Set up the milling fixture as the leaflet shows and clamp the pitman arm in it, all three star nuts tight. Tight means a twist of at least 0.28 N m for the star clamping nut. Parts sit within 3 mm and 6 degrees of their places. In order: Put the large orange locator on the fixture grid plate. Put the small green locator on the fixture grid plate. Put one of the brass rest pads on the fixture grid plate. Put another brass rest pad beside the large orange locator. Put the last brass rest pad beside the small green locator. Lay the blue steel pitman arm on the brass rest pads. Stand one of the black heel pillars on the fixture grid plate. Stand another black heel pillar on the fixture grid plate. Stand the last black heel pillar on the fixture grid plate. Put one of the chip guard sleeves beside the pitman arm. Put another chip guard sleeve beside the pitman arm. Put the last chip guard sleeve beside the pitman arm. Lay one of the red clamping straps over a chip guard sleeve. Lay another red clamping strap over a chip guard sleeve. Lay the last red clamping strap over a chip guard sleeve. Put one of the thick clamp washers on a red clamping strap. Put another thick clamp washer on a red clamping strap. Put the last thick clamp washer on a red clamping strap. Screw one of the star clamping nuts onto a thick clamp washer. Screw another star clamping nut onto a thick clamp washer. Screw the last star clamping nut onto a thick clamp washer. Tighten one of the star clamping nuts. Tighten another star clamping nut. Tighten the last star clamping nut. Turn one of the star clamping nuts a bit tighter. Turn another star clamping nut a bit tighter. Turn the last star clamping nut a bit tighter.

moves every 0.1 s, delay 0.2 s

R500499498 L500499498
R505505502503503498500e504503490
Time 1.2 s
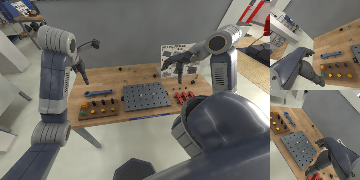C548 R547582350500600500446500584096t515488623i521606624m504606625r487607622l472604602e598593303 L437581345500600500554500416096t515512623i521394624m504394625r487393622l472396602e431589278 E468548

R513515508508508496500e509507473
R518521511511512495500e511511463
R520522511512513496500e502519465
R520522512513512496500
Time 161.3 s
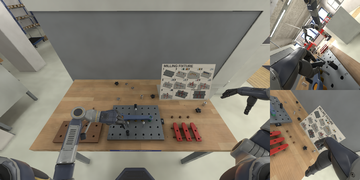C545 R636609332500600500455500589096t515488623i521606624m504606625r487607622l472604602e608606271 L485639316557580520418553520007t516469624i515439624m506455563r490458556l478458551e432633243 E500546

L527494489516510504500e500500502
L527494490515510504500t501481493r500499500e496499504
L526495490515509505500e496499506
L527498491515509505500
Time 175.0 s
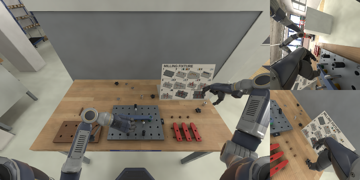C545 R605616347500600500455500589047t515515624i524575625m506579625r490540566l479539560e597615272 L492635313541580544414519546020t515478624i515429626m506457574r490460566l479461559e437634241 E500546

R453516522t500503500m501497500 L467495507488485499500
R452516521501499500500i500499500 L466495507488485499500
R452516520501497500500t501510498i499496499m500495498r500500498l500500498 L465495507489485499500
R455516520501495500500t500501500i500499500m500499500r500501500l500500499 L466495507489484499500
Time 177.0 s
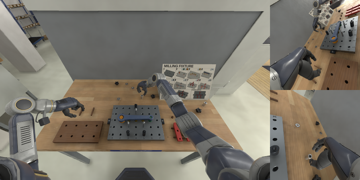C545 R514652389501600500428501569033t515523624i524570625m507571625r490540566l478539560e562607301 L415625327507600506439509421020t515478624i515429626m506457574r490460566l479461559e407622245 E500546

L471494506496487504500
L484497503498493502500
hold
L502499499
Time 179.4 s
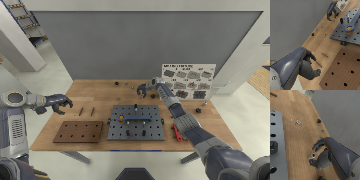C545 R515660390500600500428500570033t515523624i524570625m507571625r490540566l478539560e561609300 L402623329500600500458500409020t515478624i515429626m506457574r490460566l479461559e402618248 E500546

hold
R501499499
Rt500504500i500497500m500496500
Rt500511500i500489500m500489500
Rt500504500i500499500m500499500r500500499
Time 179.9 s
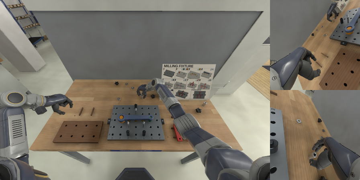C545 R515661390500600500428500570033t515523624i524570625m507570625r490540566l478539560e561609300 L402623329500600500458500409020t515478624i515429626m506457574r490460566l479461559e402618248 E500546

Ri500498500m500498500r500500499
Rt500503500i500496500m500496500r501500500
Rt500503500i500495500m500495500r500500501
Rt500504500i500495500m500495500
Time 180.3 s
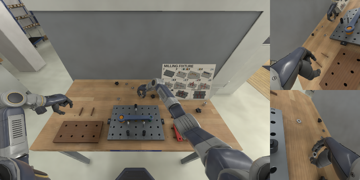C545 R515661390500600500428500570022t515528624i524566625m507565625r490540566l478539560e561609300 L402623329500600500458500409020t515478624i515429626m506457574r490460566l479461559e402618248 E500546

Rt500502500i500499500m499499500
Rt500507498i500497499m499497498r500500498l501500499
Rt501511496i499496498m499495497r500500497l501500497
hold
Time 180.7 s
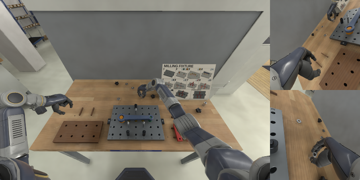C545 R515661390500600500428500570015t515531624i524560625m506561625r490540566l479539560e561609300 L402623329500600500458500409020t515478624i515429626m506457574r490460566l479461559e402618248 E500546

Rt501509497i499495498m500494498r500500497l501500497
Rt500509498i499495499r500500497l501500497
Rr500500497
Rr500500497l500500498
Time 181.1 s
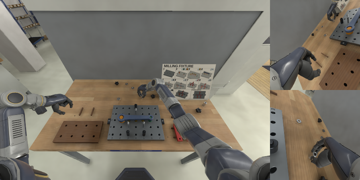C545 R515661390500600500428500570013t515533624i524560625m506561625r490540562l479539556e561609300 L402623329500600500458500409020t515478624i515429626m506457574r490460566l479461559e402618248 E500546

R501498499r500500497l500500498
R501490498
R501481497r500501498l500501498
R500474491500498500500
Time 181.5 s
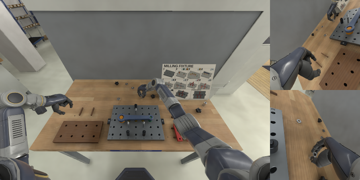C545 R515659389500600500428500570013t515532624i523559625m506561625r490540559l479539553e561609300 L402623329500600500458500409020t515478624i515429626m506457574r490460566l479461559e402618248 E500546

R497470482500495500500
R493471470500494501500t501510497r499501499l500501499
R489476460499493500500t501512496i499495498m500494497
R487478455499493500500t501514496i499494498m500493497r500501499l500501499
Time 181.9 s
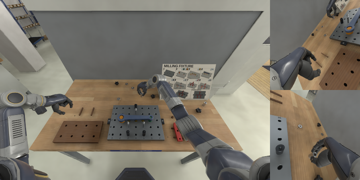C545 R513647382499600501424499565013t515532624i523559625m506561625r490541557l479540552e564612297 L402623329500600500458500409020t515478624i515429626m506457574r490460566l479461559e402618248 E500546

R486478455499493500500m500492497r500502499
R487479455499493500500e505509487
R488479456499493500500
R489481460499493500500
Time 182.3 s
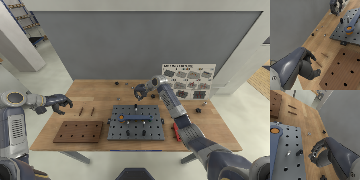C545 R508638363500600501418499557012t515533624i523559625m506561625r490543556l478541551e567618290 L402623330500600500458500409020t515478624i515429626m506457574r490460566l479461559e402618248 E500546

R490485466499494500500
R493494474499496500500
R496502482499497500500
R499504490t500511496i499495498m499493497
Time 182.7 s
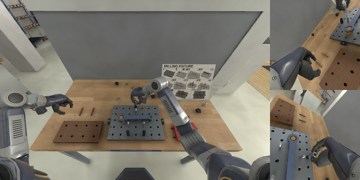C545 R503632349500600500414500550012t515533624i523559625m506561625r490543556l478541551e567621286 L402623330500600500458500409020t515478624i515429626m506457574r490460566l479461559e402618248 E500546

Rt500509497i499496499m500494498
hold
hold
hold
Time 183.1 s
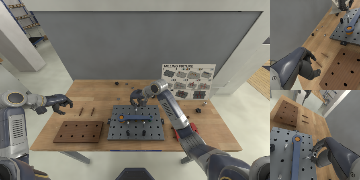C545 R503633347500600500413500549013t515532624i523559625m507561625r490543556l478541551e567622284 L402623330500600500458500409020t515478624i515429626m506457574r490460566l479461559e402618248 E500546

hold
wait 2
R501503499502500502500
R502506498503500503500
R502506498
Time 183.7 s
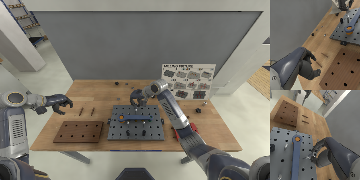C545 R503634347499600500413499549013t515532624i523559625m507561625r490543556l478541551e567623283 L402623330500600500458500409020t515478624i515429626m506457574r490460566l479461559e402618248 E500546

R501504499
R500503501
R500504501
R500504499
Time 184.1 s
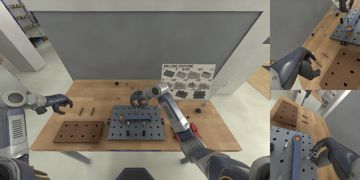C545 R503636347497600502413497549013t515532624i523559625m507561625r490543556l478541551e567624281 L402623330500600500458500409020t515478624i515429626m506457574r490460566l479461559e402618248 E500546

R500504498
R501504499
R502504499
hold
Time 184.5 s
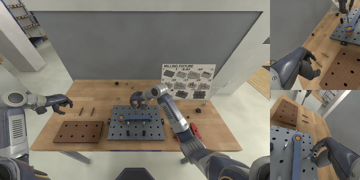C545 R502638347497600502413497549013t515532624i523559625m507561625r490543556l478541551e567625280 L402623330500600500458500409020t515478624i515429626m506457574r490460566l479461559e402618248 E500546

R501500499
hold
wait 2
R500511499
R500524499
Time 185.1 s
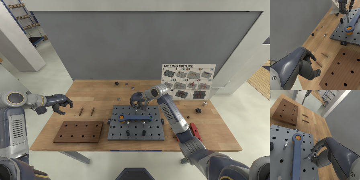C545 R503639347497600502413497549013t515532624i523559625m507561625r490543556l478541551e567625280 L402623330500600500458500409020t515478624i515429626m506457574r490460566l479461559e402618248 E500546

R501528499
R501527499
R501523498
R501517498
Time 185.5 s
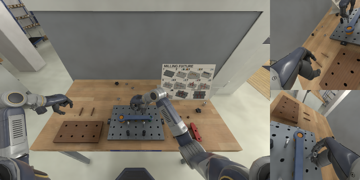C545 R502648347497600502413497549013t515532624i523559625m507561625r490543556l478541551e566628275 L402623330500600500458500409020t515478624i515429626m506457574r490460566l479461559e402618248 E500546

R501509499
hold
hold
hold
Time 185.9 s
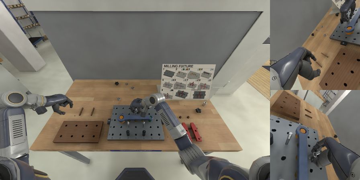C545 R502655347497600502413497549013t515532624i523559625m507561625r490543556l478541551e566629273 L402623330500600500458500409020t515478624i515429626m506457574r490460566l479461559e402618248 E500546

hold
Rt501505499i500498500m499497499
R501499499t499500500i500499500m500499500
Rt500498500i500502500m500502500
R501498499t500497500i500503500m501503500
Rt500497500i500505500m500504500
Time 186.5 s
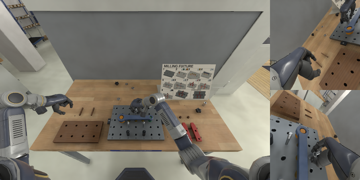C545 R502655347497600502413497549015t514530624i523560625m507561626r490543556l478541551e566629273 L402623330500600500458500409020t515478624i515429626m506457574r490460566l479461559e402618248 E500546

R501496498t500493500i500509500m500508500r500499502l500499501
R502486498t500495500r500500504l500498505
R503475499500501500500t501496500r500499503l500499504
R507464500500505500500i500502500r500498506
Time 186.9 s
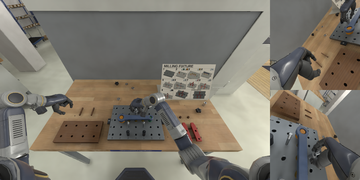C545 R503652346497600502413497549029t514525624i523568625m507569626r490542558l478540552e566628273 L402623330500600500458500409020t515478624i515429626m506457574r490460566l479461559e402618248 E500546

R513458501500509500500r500498505l501499504
R527462504500512500500r500499505l501499504
R540473505499513500500r500500502l501499504e513497503
R548487506499513500500r500500502
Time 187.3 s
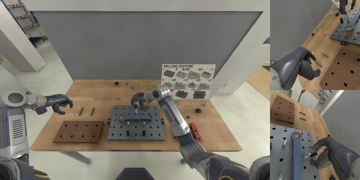C545 R509636348498600503419496559032t515523624i523570625m507571626r490540564l479539558e567626278 L402623330501600500458500409020t515478624i515429626m506457574r490460566l479461559e402618248 E500546

R551499506499513500500
R551505506499513500500
R551507507500513500500
R552508509500513500500
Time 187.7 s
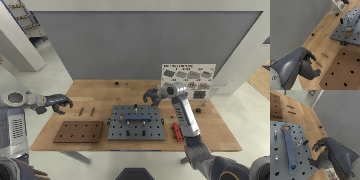C545 R530633351497600502433497574032t515523624i523570625m507571626r490540566l479539560e572627273 L402623330500600500458500409020t515478624i515429626m506457574r490460566l479461559e402618248 E500546

R553508511499513500500
R554507510499513499500
R553506508500513499500
R552506507500513500500
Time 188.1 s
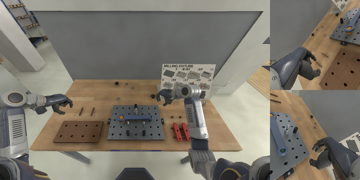C545 R553637356498600501449498586032t515523624i523570625m507571626r490540566l479539560e575628270 L402623330500600500458500409020t515478624i515429626m506457574r490460566l479461559e402618248 E500546

R551505507500513500500
R551504507500513499500
R551503507500513499500e514494503
R551504508500513499500
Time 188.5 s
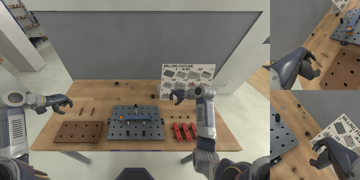C545 R575639360498600501467498594032t515523624i523570625m507571626r490540566l479539560e578627270 L402623330500600500458500409020t515478624i515429626m506457574r490460566l479461559e402618248 E500546

R552506509500513500500
R553507510500513500500
R554507509500513499500
R554506507500513499500
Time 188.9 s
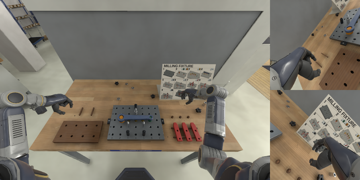C545 R598642365498600501486499599032t515523624i523570625m507571626r490540566l479539560e584623272 L402623330500600500458500409020t515478624i515429626m506457574r490460566l479461559e402618248 E500546

R553505506500513499500
R553505507500513499500
R553507509500513499500
R551506508501512499500
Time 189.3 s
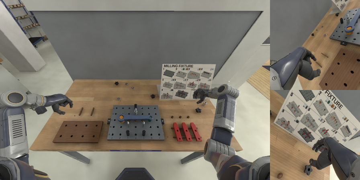C545 R622645368499600500506500600032t515523624i523570625m507571626r490540566l479539560e590617277 L402623330500600500458500409020t515478624i515429626m506457574r490460566l479461559e402618248 E500546

R545506506501511499500
R533511504500509499500
R520515503500506499500
R508511502
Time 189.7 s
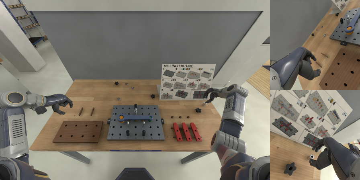C545 R641649372499600500522500598032t515523624i523570625m507571626r490540566l479539560e596610282 L402623330500600500458500409020t515478624i515429626m506457574r490460566l479461559e401618248 E500546

hold
hold
hold
hold
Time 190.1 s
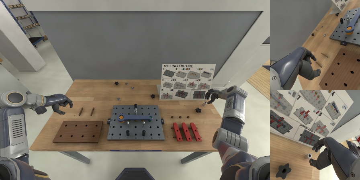C545 R643652373500600500524500597032t515523624i523570625m507571626r490540566l479539560e597609283 L402623330500600500458500409020t515478624i515429626m506457574r490460566l479461559e402618248 E500546

hold
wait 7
R499505500500501500500
R498512500
R498516499
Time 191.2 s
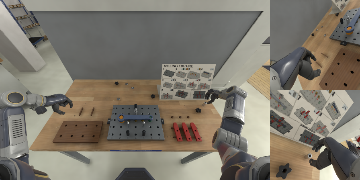C545 R643653373500600500525500597032t515523624i523570625m507571626r490540566l479539560e596609283 L402623330500600500458500409020t515478624i515429626m506457574r490460566l479461559e402618248 E500546

R499515499
R499513499
R499510499
R499505499
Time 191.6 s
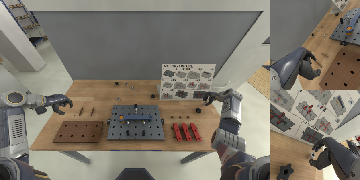C545 R643660373500600500525500597032t515523624i523570625m507571626r490540566l479539560e595610283 L402623330500600500458500409020t515478624i515429626m506457574r490460566l479461559e402618248 E500546

hold
hold
hold
Rt500508500i500492500m500491500
Rt500502500i500499500m500498499
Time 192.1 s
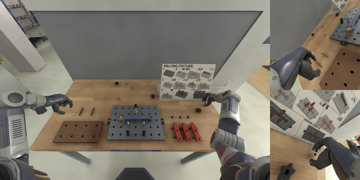C545 R642661373500600500525500597032t515523624i523570625m507571626r490540566l479539560e595610283 L402623330500600500458500409020t515478624i515429626m506457574r490460566l479461559e402618248 E500546

Rt500507499i500496499m499496498r500500499l500501499
Rt500504500i500494500m500494500r499500500l500501500
Rt500503500i500496500m500496500r499500500
Rt500502501i500496501m500496501r500500501l500500501
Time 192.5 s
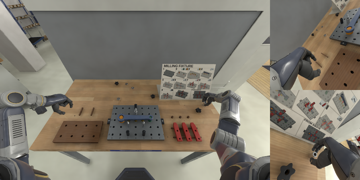C545 R642661373500600500525500597020t515530624i524565625m506565625r490540566l479539559e595610283 L402623330500600500458500409020t515478624i515429626m506457574r490460566l479461559e402618248 E500546

Ri500497500m500497500
Rt500504499i500497499m500497499r501500499l500500499
Rt501510497i499495498m500495498r500500497l500500497
Rt501514495i499494498m499494497l501500497
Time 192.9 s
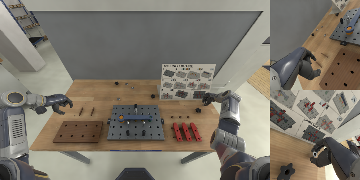C545 R642661373500600500525500597015t515531625i524560626m507561626r490540566l478539560e595610283 L402623330500600500458500409020t515478624i515429626m506457574r490460566l479461559e402618248 E500546

Rt501514495r500500497
Rt501514496i499492498m499492497r500500497l501501498
Rl501500498
Rr500500497l500500498
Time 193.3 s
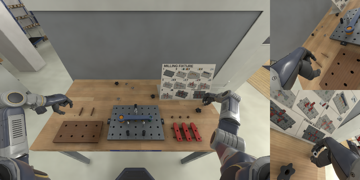C545 R642661373500600500525500597012t516533624i524560625m506561625r490540562l479540556e595610283 L402623330500600500458500409020t515478624i515429626m506457574r490460566l479461559e402618248 E500546

Rr500500497l500500498
R500494499
R499484499500499500500t500513496i499494498r500501497l500501498
R491475496500495500500
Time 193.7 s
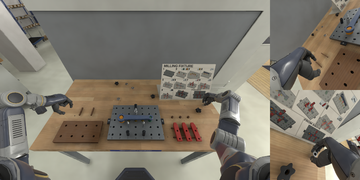C545 R642660373500600500525500597012t516533624i524559625m506560625r490540559l479540554e595610283 L402623330500600500458500409020t515478624i515429626m506457574r490460566l479461559e402618248 E500546

R479472491500490500500t500512496m500493497l500501498e500507490
R467477485500486501500r500501499
R457485481500484501500i499495498m500494497l500501499
R451490480500483500500r499501499
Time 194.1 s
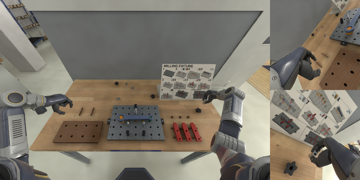C545 R634650369500600501512499599012t515533624i524559625m506560625r490541557l478541552e594614278 L402623330500600500458500409020t515478624i515429626m506457574r490460566l479461559e402618248 E500546

R450491481499483500500
R451491482499483501500t500513496i498494498m500492497r499501499
R450492482500482501500t500514496
R450492481500482501500
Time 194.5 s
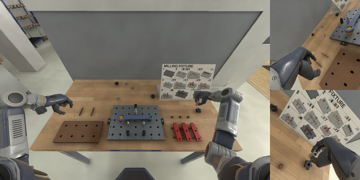C545 R613646361500600501487499599012t515533624i524559625m506560625r490542556l478542551e588622271 L402623330500600500458500409020t515478624i515429626m506457574r490460566l479461559e402618248 E500546

R451491481499483501500i499493498
R451490481499483500500r500501500
R449491481499482500500
R449492481500482501500t500513496i499494498e492506492
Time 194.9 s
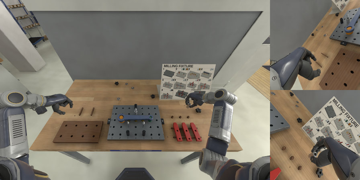C545 R592642353500600500462500592012t515533624i523559625m506560625r489543556l478542551e582627267 L402623330500600500458500409020t515478624i515429626m506457574r490460566l479461559e402618248 E500546

R449491480500483501500t500512496m500493497
R451491479499483501500t500511496i499495498
R451493479499483501500t500511497
R451494479500483501500
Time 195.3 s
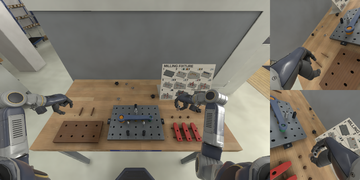C545 R570638345500600500439500580012t515532624i524559625m506560625r490543556l478542551e577629263 L402623330500600500458500409020t515478624i515429626m506457574r490460566l479461559e402618248 E500546

R452494478500483500500t501513496i499494498m500492497
R452494478500483500500t501514495
R452493479499483501500
R452493480499483501500
